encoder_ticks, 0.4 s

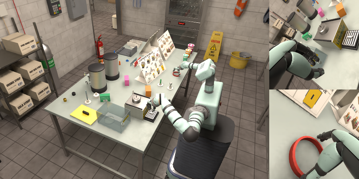R joints 26 81 -32 54 91 -42 29, 464 -721 14, 1 -1 -100, 80 -60 2, 81, tips 13 -23 97, 18 101 98, 4 102 98. L joints 86 117 -55 128 136 -71 28, 383 307 323, 0 0 -100, -87 50 0, 18, tips 13 -24 104, 18 -55 106, 3 -54 105. Torso joints 231. Base. Camera 30 1288 1314, 35 -71 -61, -89 -45 0
2340,2966,1685,2657,3086,1574,2380,81,13,-23,97,18,101,98,4,102,98,3030,3378,1423,3506,3591,1237,2366,18,13,-24,104,18,-55,106,3,-54,105,231,0,0,2048

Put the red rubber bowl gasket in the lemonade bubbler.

2339,2963,1684,2656,3082,1578,2381,81,13,-24,96,18,105,96,4,102,98,3030,3377,1422,3506,3591,1237,2366,18,13,-24,104,17,-56,105,3,-54,105,231,0,0,2048
